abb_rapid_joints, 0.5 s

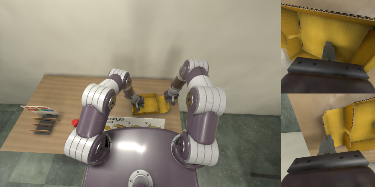R joints 4 51 40 75 13 15 -23, 442 -205 70, 0 6 -100, -11 99 6, 2. L joints -16 64 40 67 90 23 -67, 420 -4 15, 4 -41 -91, -9 91 -41, 0. Torso joints 857. Base. Camera 6 1 917, 51 1 -86, 3 -100 0
T_ROB_R: MoveAbsJ [4.2,50.6,39.8,75.0,12.6,15.2,-22.9], vmax, fine, tool0;
T_ROB_R: g_MoveTo 2.1;
T_ROB_L: MoveAbsJ [-15.9,63.6,40.3,66.7,89.9,22.7,-66.5], vmax, fine, tool0;
T_ROB_L: g_MoveTo 0.0;
Set_torso [857.2];
Set_base [0.0,0.0,0.0];

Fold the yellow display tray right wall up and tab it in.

T_ROB_R: MoveAbsJ [-6.5,43.6,42.3,77.7,-25.6,18.1,24.5], vmax, fine, tool0;
T_ROB_R: g_MoveTo 3.9;
T_ROB_L: MoveAbsJ [-16.3,66.0,39.5,65.4,89.6,22.1,-65.8], vmax, fine, tool0;
Set_torso [856.1];
Set_base [-0.2,0.0,0.0];
